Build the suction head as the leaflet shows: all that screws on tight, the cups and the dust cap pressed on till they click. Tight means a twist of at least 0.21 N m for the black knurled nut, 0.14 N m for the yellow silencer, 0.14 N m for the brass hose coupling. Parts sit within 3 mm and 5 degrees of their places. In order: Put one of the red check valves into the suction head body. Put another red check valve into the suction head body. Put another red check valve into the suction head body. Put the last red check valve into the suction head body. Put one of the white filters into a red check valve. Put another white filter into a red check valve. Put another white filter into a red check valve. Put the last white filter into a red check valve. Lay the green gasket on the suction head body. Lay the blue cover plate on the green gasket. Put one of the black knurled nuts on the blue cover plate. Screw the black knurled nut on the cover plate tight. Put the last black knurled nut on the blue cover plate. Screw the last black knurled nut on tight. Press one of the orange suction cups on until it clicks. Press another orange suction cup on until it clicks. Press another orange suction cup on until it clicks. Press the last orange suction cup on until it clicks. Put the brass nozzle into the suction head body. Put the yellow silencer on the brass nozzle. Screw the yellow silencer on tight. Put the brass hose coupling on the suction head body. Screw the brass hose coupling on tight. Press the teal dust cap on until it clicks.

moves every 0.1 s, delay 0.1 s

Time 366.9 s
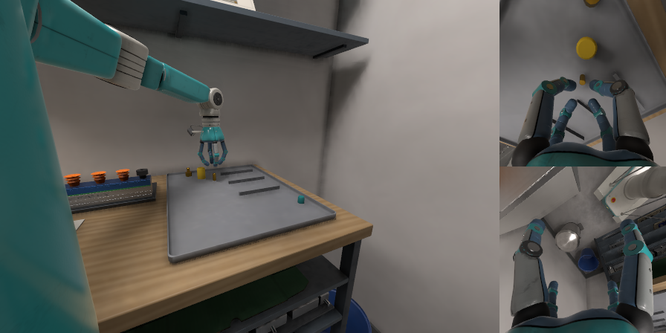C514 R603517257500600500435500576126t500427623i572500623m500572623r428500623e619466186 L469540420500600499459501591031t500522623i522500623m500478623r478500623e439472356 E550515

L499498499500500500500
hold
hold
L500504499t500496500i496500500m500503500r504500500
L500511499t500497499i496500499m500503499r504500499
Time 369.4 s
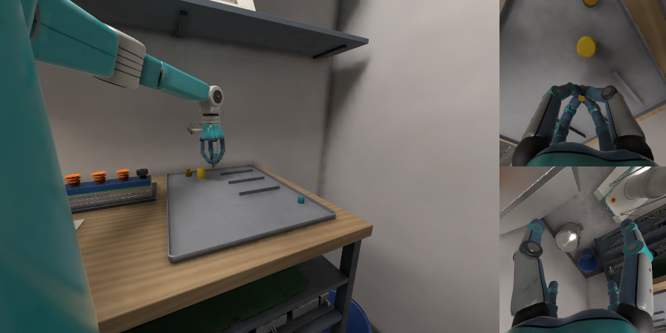C514 R603517257500600500435500576126t500427623i572500623m500572623r428500623e619466187 L470538420500600500459500591007t500509622i511500623m500489622r491500623e438471356 E550515

L499496500
L497488499500498500500
L492479496500494500500
L479473491500491500500e477479492
L466471487500489499500
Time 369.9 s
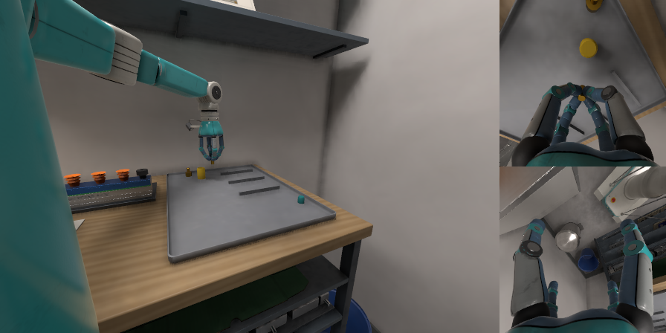C514 R603517257500600500435500576126t500427623i572500623m500572623r428500623e619466186 L468534419500600500456500590007t500509622i511500623m500489622r491500623e436469355 E550515

L457479483500487499500
L453488480500487499500
L452493480499487499500
L451496480499487500500
L450498480500487500500
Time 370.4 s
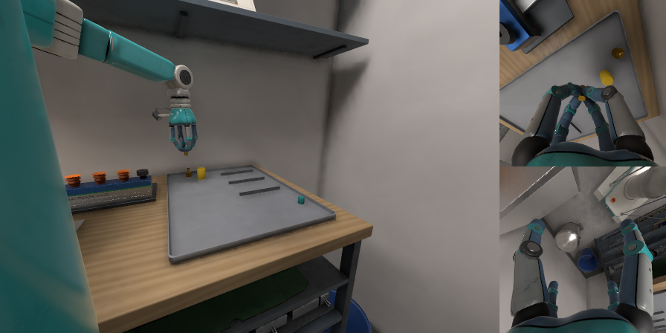C514 R603517257500600500435500576126t500427623i572500623m500572623r428500623e619467187 L446525410502600500436501577007t500509622i511500623m500489622r491500623e414458345 E550515

L450499480499487499500
L451498480499487499500
L451498480499486499500
L451498480499486499500
L450499480499487500500e483492477
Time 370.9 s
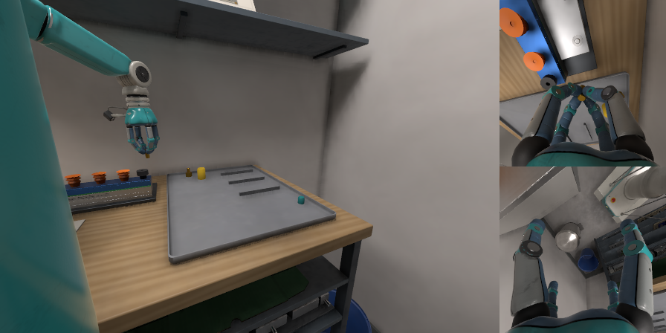C514 R603517257500600500435500576126t500427623i572500623m500572623r428500623e619467187 L419525399503600500418503558007t500509622i511500623m500489622r491500623e400451331 E550515

L450499480499487500500
L451498480499487499500
L450498480499487500500
L451499481500487500500
L456500482500488500500
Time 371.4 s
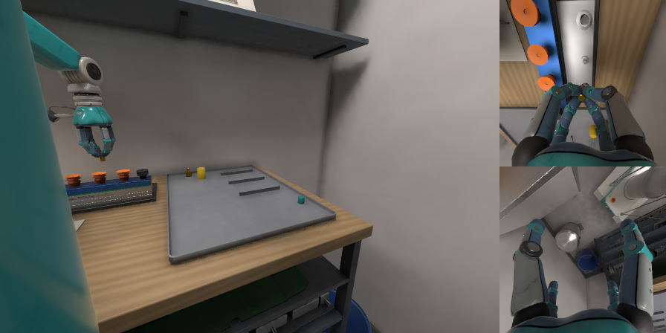C514 R603517257500600500435500576126t500427623i572500623m500572623r428500623e619467187 L392525388504600499406504535007t500509622i511500623m500489622r491500623e393446320 E550515

L461503485499489500500
L470514488499490500500
L479524492499491499500
L489523496500493499500
L495516498500495500500
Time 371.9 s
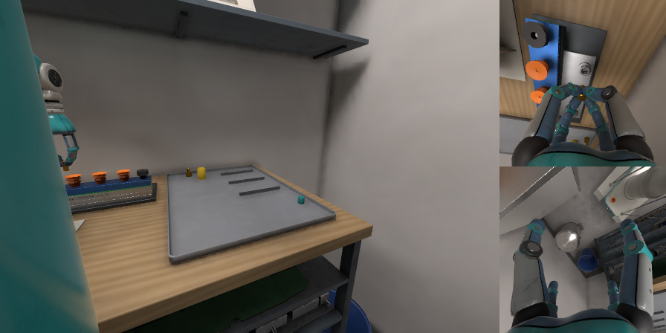C514 R603517257500600500435500576126t500427623i572500623m500572623r428500623e619467187 L373531380505600499401505515007t500509622i511500623m500489622r491500623e391448318 E550515

L499508499
hold
hold
L499498499
L499499499
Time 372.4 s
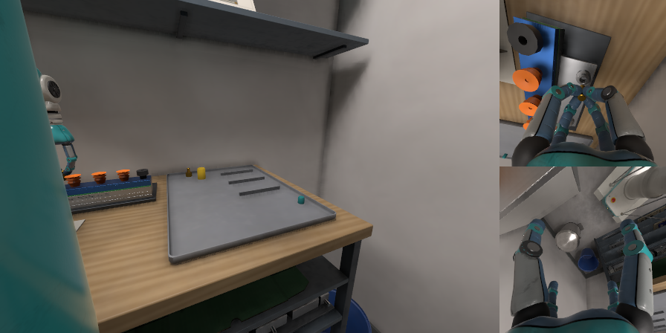C514 R603517257500600500435500576126t500427623i572500623m500572623r428500623e619467187 L372536380505600499401505511007t500509622i511500623m500489622r491500623e391449320 E550515

L498504499
L497509499
L497510499
L499509499
L500509499
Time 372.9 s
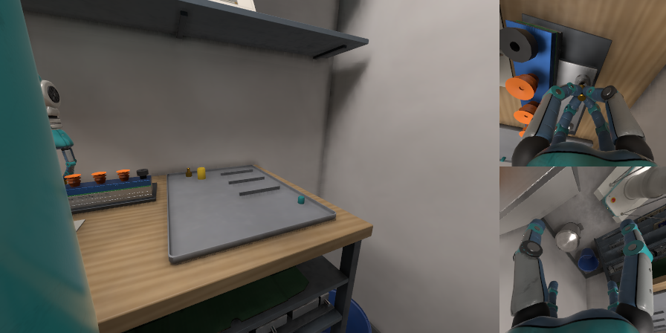C514 R603517257500600500435500576126t500427623i572500623m500572623r428500623e619467187 L371540379505600499401505511007t500509622i511500623m500489622r491500623e392450321 E550515

L500509499
L499505500
hold
hold
Lt500493496i488501494m500511494r512501493
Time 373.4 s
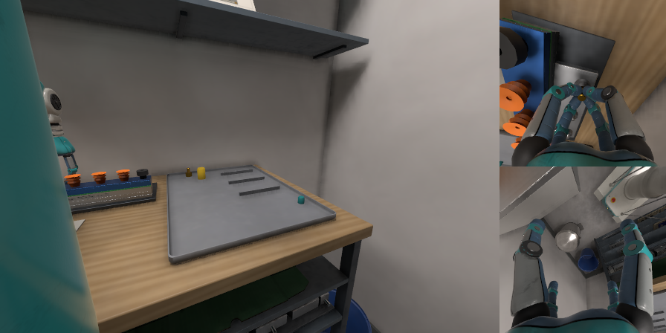C514 R603517257500600500435500576126t500427623i572500623m500572623r428500623e619467187 L371544379505600499401505511007t500509622i511500623m500489622r491500623e393452323 E550515

Lt500498499i496500498m500504498r504500498
Lt500501500i501500500m500499500r499500500
Lt500502500i502500500m500498500r498500500
Lt500503500i503500500m500497500r497500500
Lt500504500i504500500m500496500r496500500
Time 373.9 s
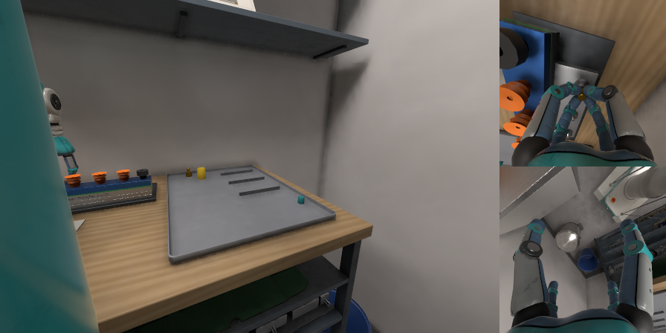C514 R603517257500600500435500576126t500427623i572500623m500572623r428500623e619467187 L371544379505600499401505511010t500511623i512500623m500487623r489500623e393452323 E550515

Lt500506500i505500500m500494500r494500500
Lt500505500m500497500
Lt500504500i503500500r496500500
Lm500499500
hold
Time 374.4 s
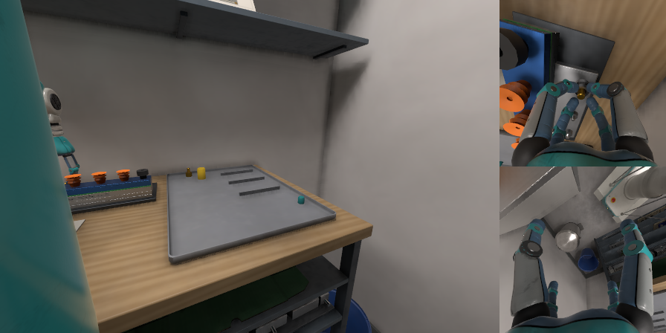C514 R603517257500600500435500576126t500427623i572500623m500572623r428500623e619467187 L370544379505600499401505511022t500518623i517500623m500482622r483500623e393452323 E550515

L500498499
hold
Lm500500501
L500498500
hold
hold
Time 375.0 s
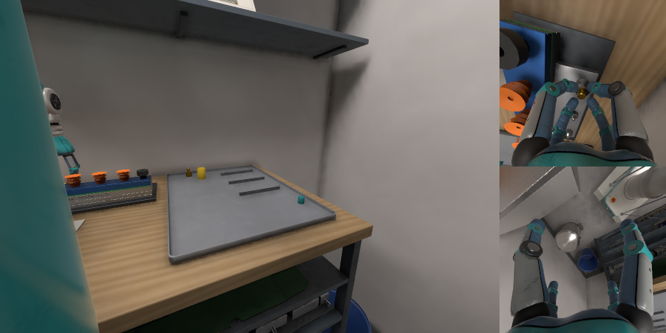C514 R603517257500600500435500576126t500427623i572500623m500572623r428500623e619467187 L371544379505600499401505511024t500519623i518500623m500481623r481500623e392452323 E550515

L499490499
L499481500500499500500
L502470501500495500500
L506463503500490500500t500502501i503500500m500498500r498500500
L512465505500489501500
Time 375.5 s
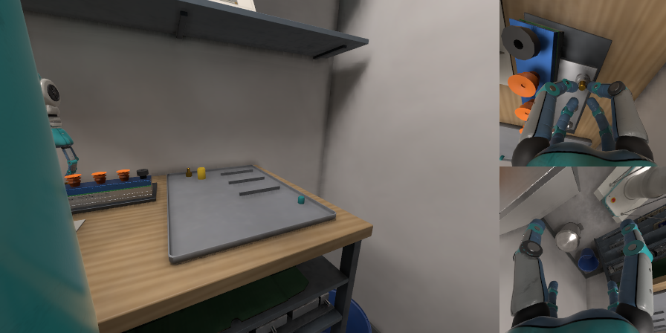C514 R603517257500600500435500576126t500427623i572500623m500572623r428500623e619467187 L371536380505600499400505508024t500519623i518500623m500481623r481500623e391449320 E550515

L520473509499489501500i502500500r498500500
L530484515499487501500t500501500
L538494520500486500500t500504500i503500500m500496500r496500500
L543498522500485500500
L544498522499485501500i503500500
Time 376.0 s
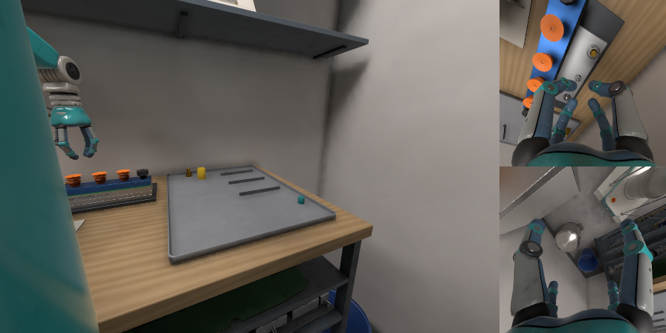C514 R603517257500600500435500576126t500427623i572500623m500572623r428500623e619467187 L384525386504600500401503484029t500521623i521500623m500479623r479500623e393445320 E550515

L543498521499485501500t500502500i503500500m500497500r497500500
L539499519500486500500
L529499514500490500500
L517498508501494500500
L508498503501497500500
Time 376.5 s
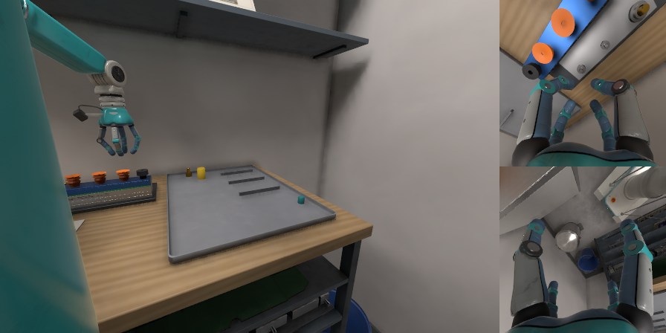C514 R603517257500600500435500576126t500427623i572500623m500572623r428500623e619467187 L406525397502600499408502460037t500525623i525500623m500475623r475500623e398449329 E550515

hold
hold
hold
L499498500 B505500500
B517500500
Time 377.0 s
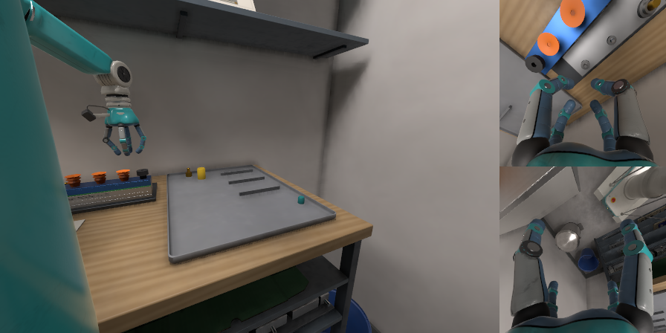C514 R603517257500600500435500576126t500427623i572500623m500572623r428500623e619467187 L408525398502600500410502457037t500525624i525500623m500474623r474500623e399449329 E550515

B529500500
B534500499
B530500499
B518500499
hold
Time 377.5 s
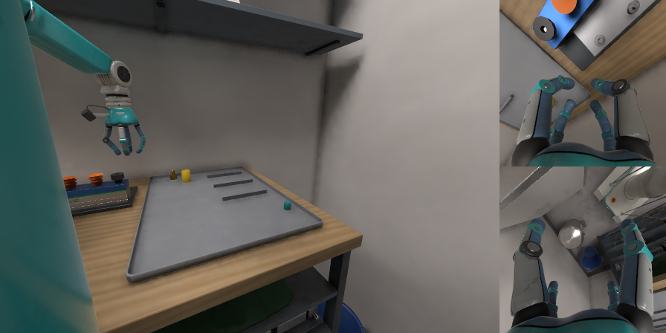C515 R603517257499600500435500576126t500427623i572500623m500572623r428500623e618466185 L408525398502600500410501457037t500525624i525500623m500474623r474500623e397449328 E550515

hold
hold
hold
hold
hold
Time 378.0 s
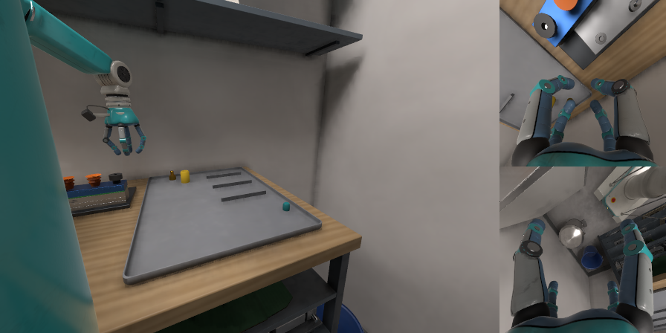C514 R603517257500600500435500576126t500427623i572500623m500572623r428500623e619467186 L408525398502600500410502457037t500525624i525500623m500474623r474500623e399449329 E550515

hold
hold
R500499500 L508499504500497500500 B500500500
L516499508500494500500t500502500i502500500m500498500r498500500
L528499513500491500500
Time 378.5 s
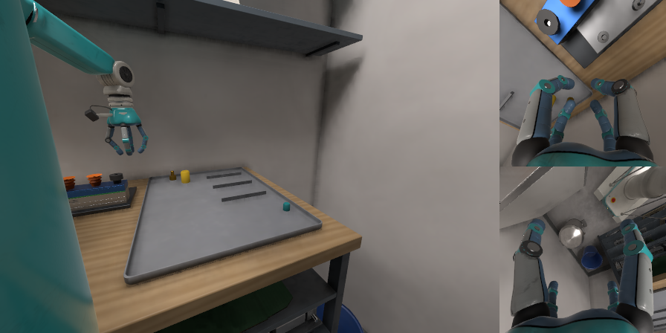C514 R603517257500600500435500576126t500427623i572500623m500572623r428500623e619467187 L410525400502600500411502455037t500525624i525500623m500474623r474500623e399449330 E550515

L537498518500487501500
L541499520500485501500
L542500521500485500500t500504500i504500500m500497500r497500500
L541505521500486500500t500505500i505500500m500496500r496500500
L538512519500486501500i504500500r496500500
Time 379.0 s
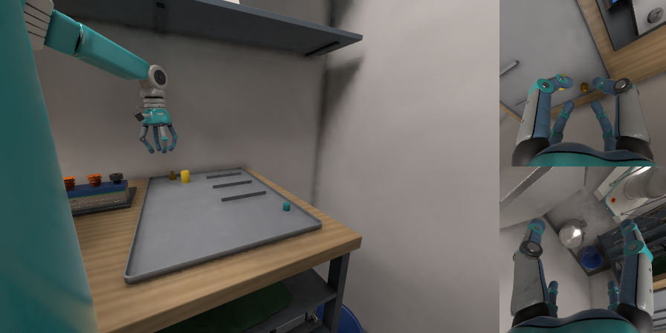C514 R603517257500600500435500576126t500427623i572500623m500572623r428500623e619467187 L431526410501600500425501434044t500529624i529500623m500471624r471500623e408457341 E550515

L531520515500487501500
L523524511500488500500
L512520506500491500500
L504514502500495500500
L500506500501498500500
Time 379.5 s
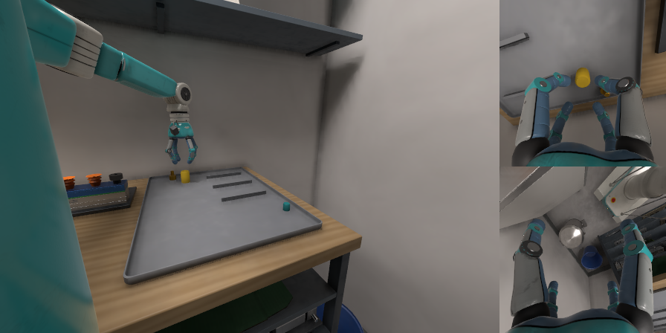C514 R603517257500600500435500576126t500427623i572500623m500572623r428500623e619467186 L444537417500600499440499420050t500532624i532500623m500469624r468500623e420467350 E550515

hold
hold
hold
L500506498t500495500i496500500m500504500r504500500
L500513497t500496499i496500499m500505499r505500499
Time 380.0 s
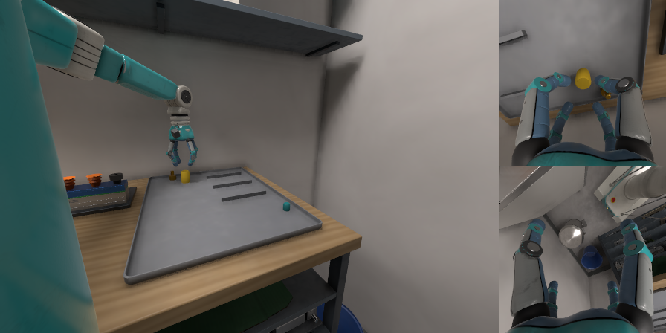C514 R603517257500600500435500576126t500427623i572500623m500572623r428500623e619467187 L444538417500600500441500419049t500532624i532500623m500469624r468500623e421467350 E550515

L500515497t500491497i489500497m500513496r512500497
L499514498t500498499i498500499m500503499r502500499
L499512499t500494499i493500498m500508498r507500498
L500509500t500499502i500500502m500500502r501500502
L500505500t500492502i492500502m500501502r508500502
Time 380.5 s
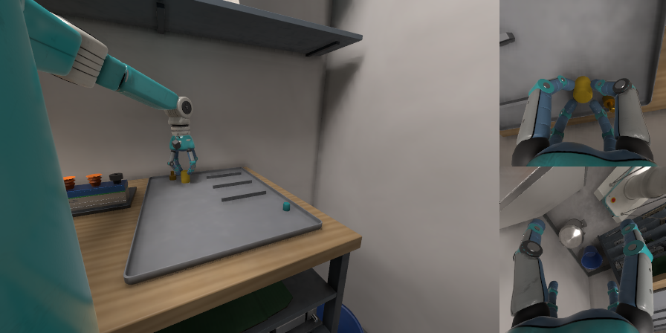C514 R603517257500600500435500576126t500427623i572500623m500572623r428500623e619467187 L444547416500600500441500419031t500523622i523500621m500479621r477500621e421470351 E550515

Lt500497501m500502502r502500502
Lt500495500i496500500m500504500r505500500
Lt500498499r502500499
Lt500492497i491500496m500508496r511500496
L499497499t500487494i482500491m500516492r518500491
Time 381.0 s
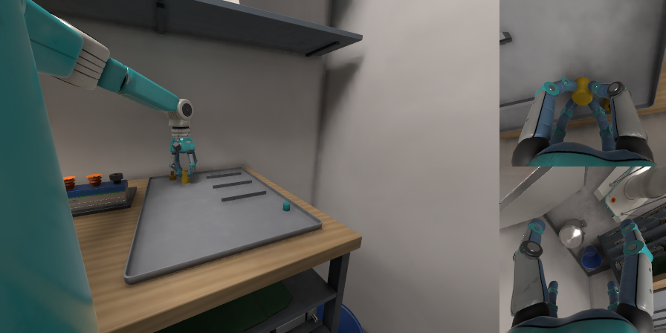C514 R603517257500600500435500576126t500427623i572500623m500572623r428500623e619467187 L444548416500600500441500419027t500519624i520500624m500479624r480500624e421471351 E550515

L499493499i483500492r517500492
L499488500
L500479500t500489495e500488499
L500472499e497486497
L499474499e497490498
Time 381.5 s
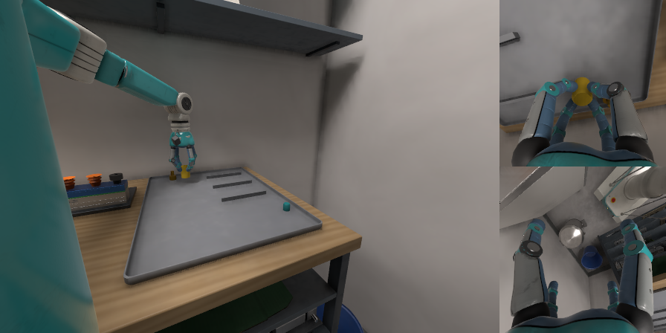C514 R603517257500600500435500576126t500427623i572500623m500572623r428500623e619467186 L444542416500600500441500419024t500518623i519500623m500480623r481500623e421468350 E550515

L499482499
L499490500
hold
hold
hold
L497490497500497500500
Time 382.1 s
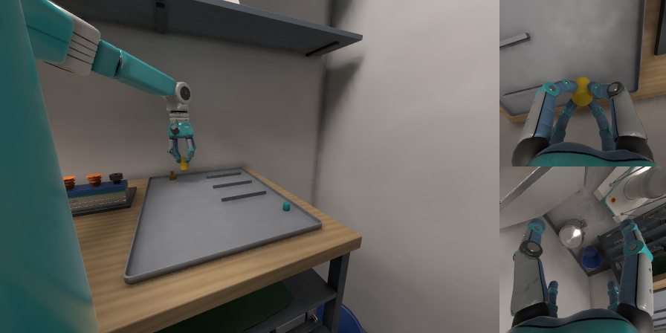C514 R603517257500600500435500576126t500427623i572500623m500572623r428500623e619467187 L444536416500600500441500419024t500518623i519500623m500480623r481500623e420465349 E550515

L491481495500494500500
L479476489500490500500
L467477482500487499500
L459484477500486499500
L456491475499486500500
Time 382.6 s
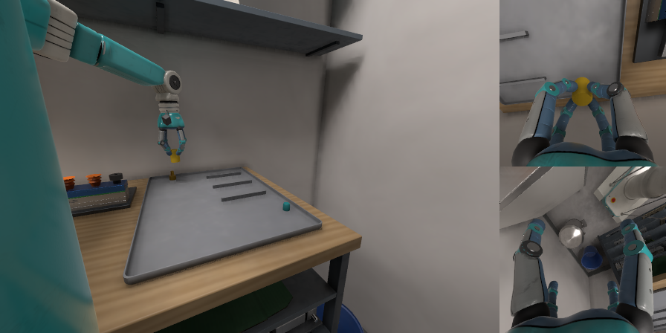C514 R603517257500600500435500576126t500427623i572500623m500572623r428500623e619467187 L436527411500600500453500412024t500518623i519500623m500480623r481500623e412459344 E550515

L455495475499486500500
L455497476499486500500
L455498475500485499500
L454499475500485499500
L454498475499486500500
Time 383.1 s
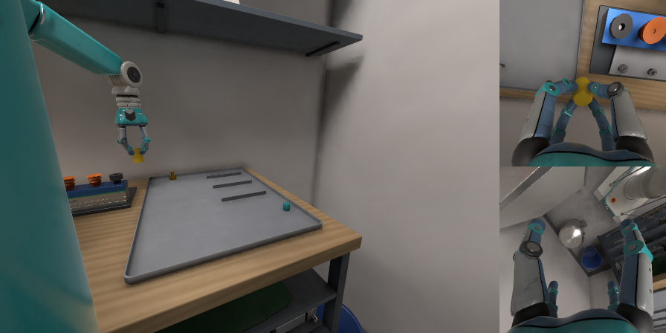C514 R603517257500600500435500576126t500427623i572500623m500572623r428500623e619467187 L411525398501600500479500402024t500518623i519500623m500480623r481500623e399449330 E550515

L455498476499486500500e487491479
L455499476499485500500
L455499475499485500500
L454498475500485500500
L454498475500486500500
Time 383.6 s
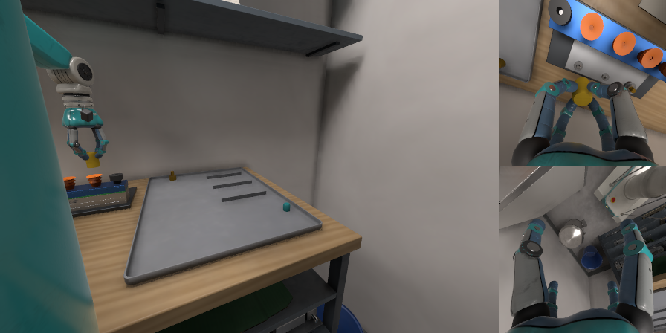C514 R603517257500600500435500576126t500427623i572500623m500572623r428500623e619467187 L387526384501600499507499400024t500518623i519500623m500480623r481500623e393443318 E550515

L455498476499486500500
L458500477499486500500
L465506481500488500500
L473512485500490500500
L484515491500492500500
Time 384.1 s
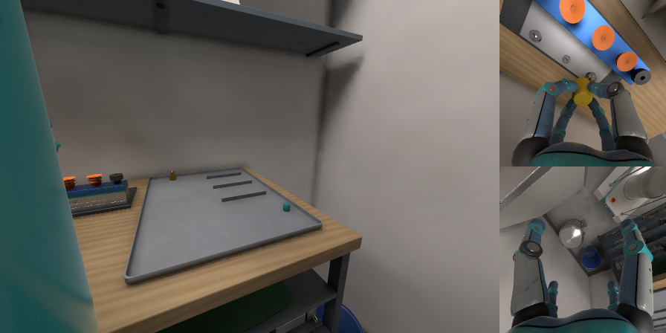C514 R603517257500600500435500576126t500427623i572500623m500572623r428500623e619467187 L364527371502600499533498406024t500518623i519500623m500480623r481500623e390442312 E550515

L493513497500495500500
L498507499
hold
hold
hold
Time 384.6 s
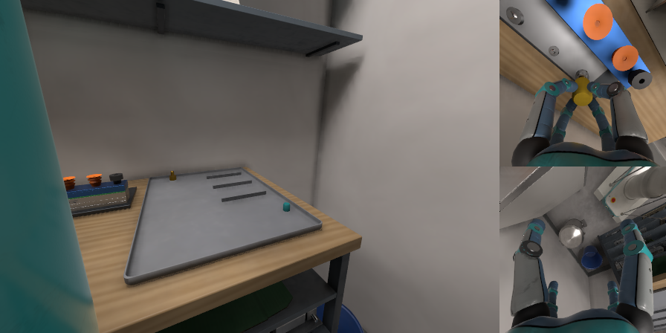C514 R603517257500600500435500576126t500427623i572500623m500572623r428500623e619467187 L359532369502600499540498409024t500518623i519500623m500480623r481500623e389445313 E550515

L499505499500499500500
L500512499
L500513500
L500510500
L500508500
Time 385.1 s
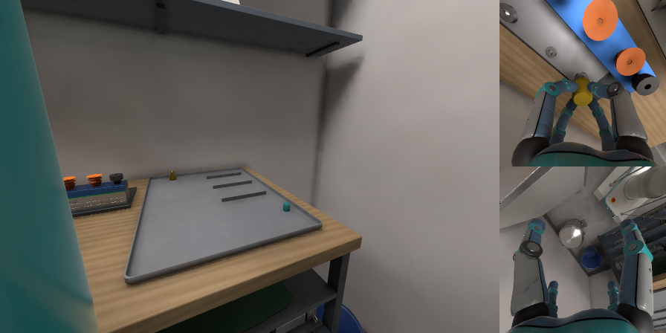C514 R603517257500600500435500576126t500427623i572500623m500572623r428500623e619467187 L359537369502600499541498409024t500518623i519500623m500480623r481500623e389446315 E550515

L500507499
hold
L499501499t500489494i483501492r516501492
Lt500487494i481501491m500517492r518501491
Lt500486492i479501489m500519490r520501489
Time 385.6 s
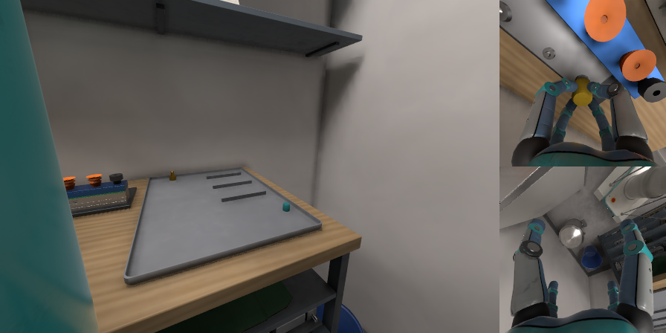C514 R603517257500600500435500576126t500427623i572500623m500572623r428500623e619467187 L359540369502600499541499409024t500518623i519500623m500480623r482500623e389448316 E550515

L499501499500504500500m500520490r521501489
L498501499500525500500r521501489
L498501499500546500500t500485493
L498501500500556500500
L497501500500558501500
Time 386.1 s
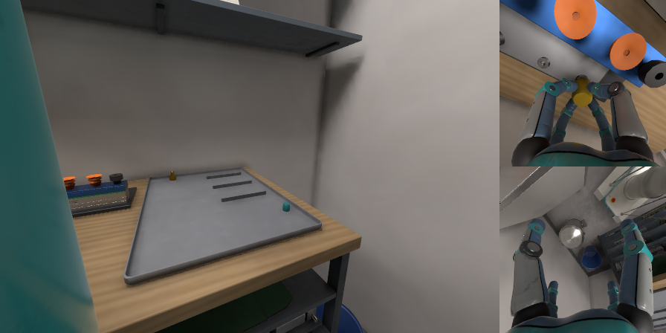C514 R603517257500600500435500576126t500427623i572500623m500572623r428500623e619467187 L359540369501600499507499400024t500518623i519500623m500480622r482500623e388449315 E550515

L497501500500559501500
L498501501500559501500
L498501501500559501500
L498501502500559501500
L498501502500559500500
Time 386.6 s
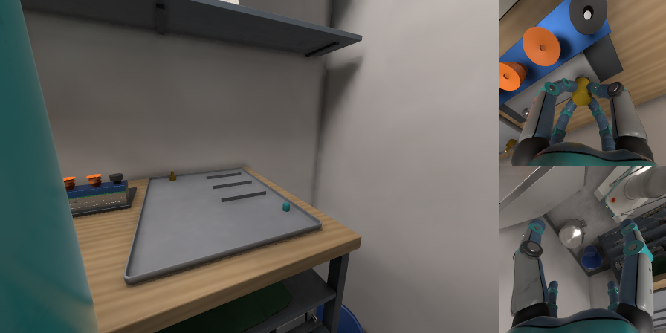C514 R603517257500600500435500576126t500427623i572500623m500572623r428500623e619467187 L359540369499600498414498448024t500517623i519500623m500480622r482500623e385452312 E550515

L498501502500559500500
L499501502501558501500
L499500502501558501500
L499500502500559501500e496507495
L500501501500555500500
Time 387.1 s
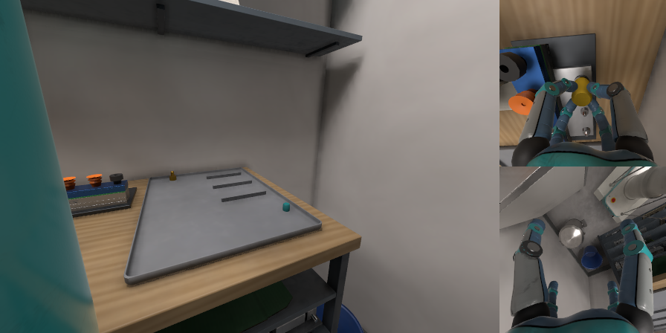C514 R603517257500600500435500576126t500427623i572500623m500572623r428500623e619467187 L359540370498600500415498552024t500517623i519500623m500480623r482500623e382457308 E550515

L500500501501534500500
L499500501501513500500
hold
hold
Lt500489495i483500492m501516493r516500493
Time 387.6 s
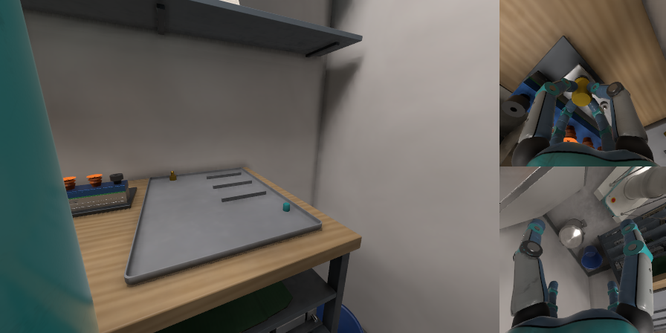C514 R603517257500600500435500576126t500427623i572500623m500572623r428500623e619467187 L360540370498600501453498588024t500517623i519500623m500480623r482500623e381458306 E550515

Lt500496498i494500498m500506498r506500498
Lt500501500i501500500m500499500r499500500
Lt500502500i502500500m500498500r498500500
Lt500503500i503500500m500497500r497500500
Lt500504500i504500500m500497500r496500500
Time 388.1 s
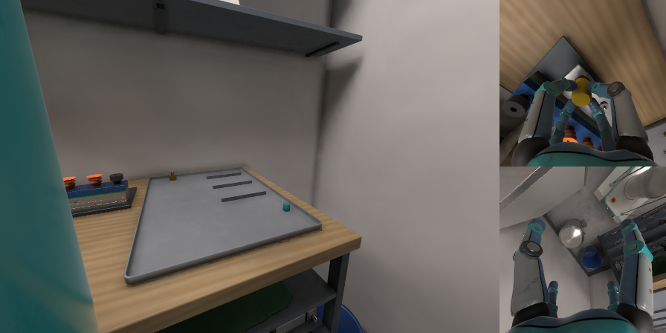C514 R603517257500600500435500576126t500427623i572500623m500572623r428500623e619467187 L360540370498600501453498588028t500519623i521500623m500478623r480500623e381458306 E550515

Lt500508500i507500500m500492500r493500500
Lt500507500
Lm500497500
hold
L500499499500496500500r499500500
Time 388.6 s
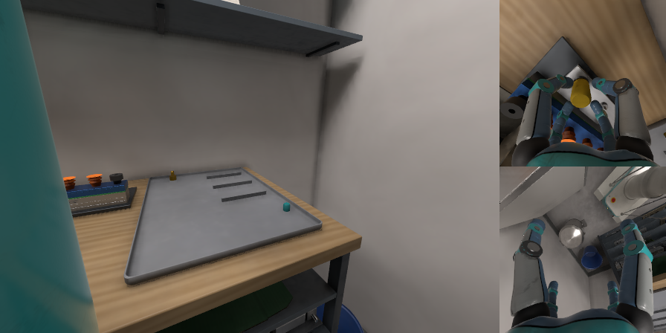C514 R603517257500600500435500576126t500427623i572500623m500572623r428500623e619467187 L360540370498600501453498588044t500527623i528500623m500470623r473500623e381459306 E550515

L500499498499476499500m500501500
L501499497499455498500
L501498498500446498500
L500498499500443499500e505491506
L500498500500443499500
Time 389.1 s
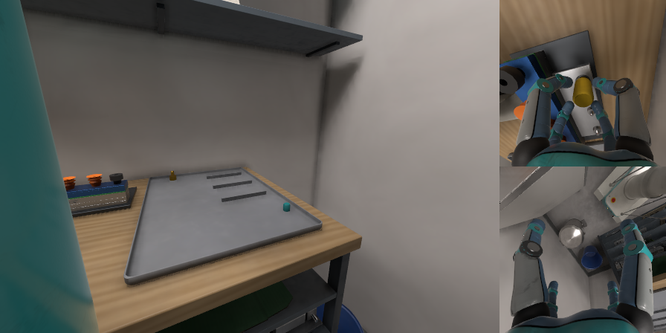C514 R603517257500600500435500576126t500427623i572500623m500572623r428500623e619467187 L360540369500600500413500549043t500528623i528500623m500471623r472500623e382457307 E550515

L500499500500443500500
L500499500500443500500
L500499500500443499500
L500498499500443499500
L500498499500444499500e507491509
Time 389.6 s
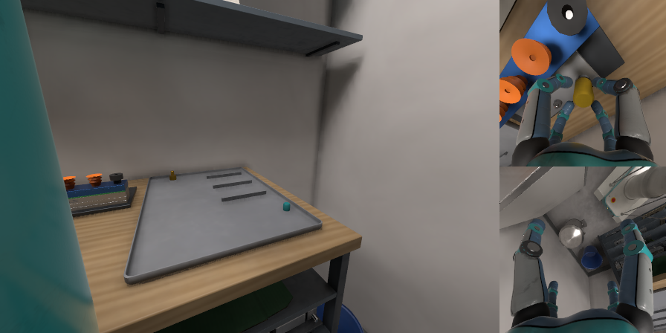C514 R603517257500600500435500576126t500427623i572500623m500572623r428500623e619467187 L360540369500600500416500446043t500528623i528500623m500472623r472500623e385452310 E550515

L500499500499443499500
L500499500499443500500
L500499500500443500500
L500499500500444500500
L499498499500443499500
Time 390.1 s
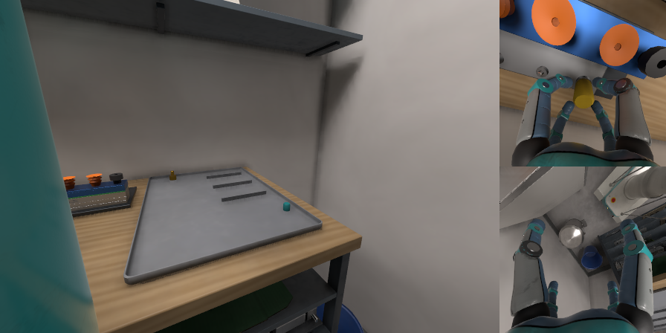C514 R603517257500600500435500576126t500427623i572500623m500572623r428500623e619467187 L360540369500600500508500400043t500528623i528500623m500472623r472500623e389448315 E550515

L500498500500443499500
L500499500500443500500
L500499499500443500500
L500498499500444500500e502498502
L500498500500448499500t500496500i496500500m500504500r505500500e499501499
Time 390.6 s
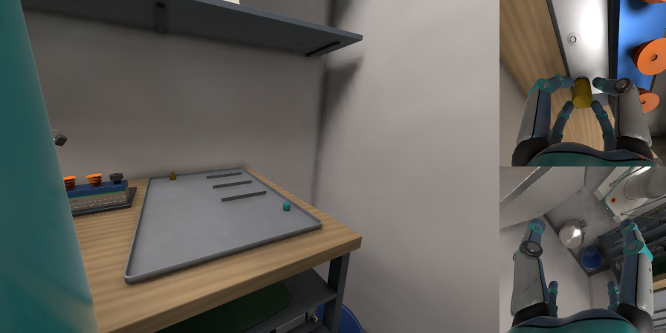C514 R603517257500600500435500576126t500427623i572500623m500572623r428500623e619467187 L360540369500600500592500460043t500528623i528500623m500472623r472500623e392445318 E550515

L499499500500467499500t500488500i488500500m500512500r512500500
L499499500500488500500t500491500i490500500m500509500r509500500
Lt500495498i492500497m500507497r507500497
Lt500492495i487500493m500514493r514500493
Lt500487493i480500489m500521489r521500489
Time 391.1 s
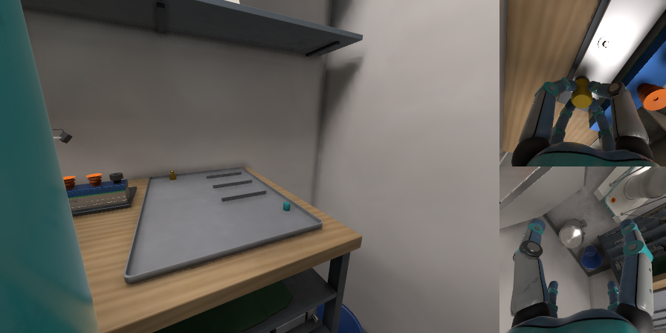C514 R603517257500600500435500576126t500427623i572500623m500572623r428500623e619467187 L360540369500600500600500510027t500519623i520500623m500479623r480500623e392445318 E550515

L500497499500504500500
L500497499500524500500
L500497500500545500500
L500497500500555500500
L500497500501557500500
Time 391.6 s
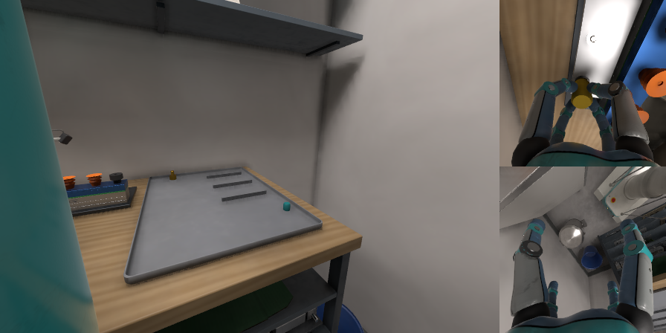C514 R603517257500600500435500576126t500427623i572500623m500572623r428500623e620467187 L360540369500600500597500474024t500518622i519500622m500480622r482500622e391446317 E550515

L500497500501557500500
L500497500500557500500
L501497500500557501500
L501497500501557500500
L501496500501557500500
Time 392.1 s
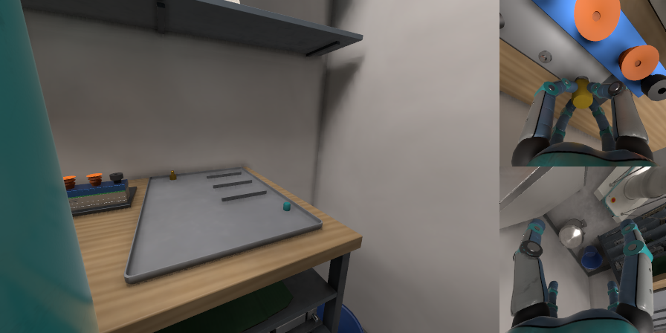C514 R603517257500600500435500576126t500427623i572500623m500572623r428500623e620467187 L360541369500600500523500403024t500518622i519500622m500480622r482500622e388449313 E550515

L501496500500557500500
L501496500500557500500
L501496500500557500500
L501496500501557500500
L501496500501557500500
